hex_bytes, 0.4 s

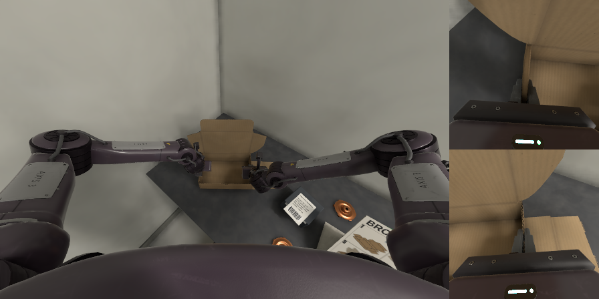R 134 661 389, 0 70 71, 100 0 0, 2. L -116 679 393, 0 91 42, 100 0 -1, 9. Base. Head 0 53. Camera 712, 0 80 60, 100 0 0

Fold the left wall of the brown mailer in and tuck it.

800800800800800800FED80F8007E1800800800FFF800800800800800
